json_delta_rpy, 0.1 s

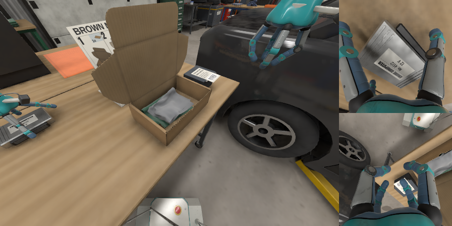R 473 -264 1016, 0 0 -100, 53 85 0, 33, tips 0 -23 123, 32 0 124, 0 23 123, -31 0 123. L 398 517 819, 0 0 -100, -59 -81 0, 126, tips 0 84 117, 97 0 107, 0 -84 117, -96 0 108. Base. Head 0 48. Camera 155 0 1149, 67 0 -74, 0 -100 0

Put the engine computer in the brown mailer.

{"left": {"position": {"x": 0.1, "y": -0.3, "z": -0.6}}}
